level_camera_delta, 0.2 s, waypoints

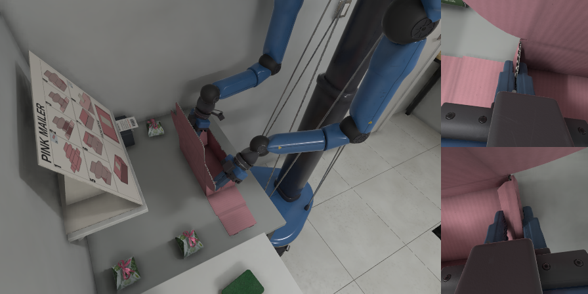R -58 823 776, -30 94 -16, -45 1 89, 25. L 44 820 538, -67 65 -35, -46 0 89, 7. Base. Camera 875, 6 75 66, 100 -8 0

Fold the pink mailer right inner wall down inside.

R495521504504500500490 L497504500500500498494 B500500500
